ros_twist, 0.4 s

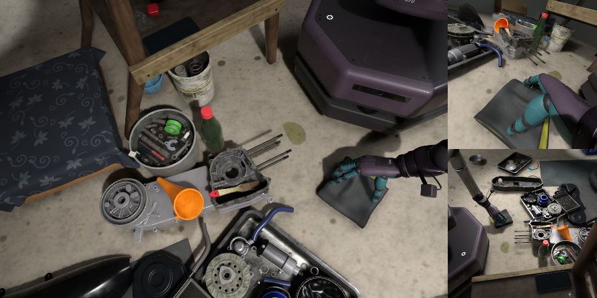R 463 34 42, 38 -13 -92, -10 -99 10, 96, tips 15 -12 123, 21 105 124, 4 106 125, -13 106 122, -28 105 102. Camera 801 -151 840, -37 -24 -90, -39 92 -9

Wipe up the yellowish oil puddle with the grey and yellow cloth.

twist: {linear: {x: 0.001, y: -0.001, z: -0.004}, angular: {x: -0.01, y: 0.01, z: 0.00}}
gripper: {position: 0.096}
thumb: {thumb_x: 0.000, thumb_y: 0.000, thumb_z: 0.000}
index: {index_x: 0.000, index_y: 0.000, index_z: 0.000}
middle: {middle_x: 0.000, middle_y: 0.000, middle_z: 0.000}
ring: {ring_x: 0.000, ring_y: 0.000, ring_z: 0.000}
little: {little_x: 0.000, little_y: 0.000, little_z: 0.000}
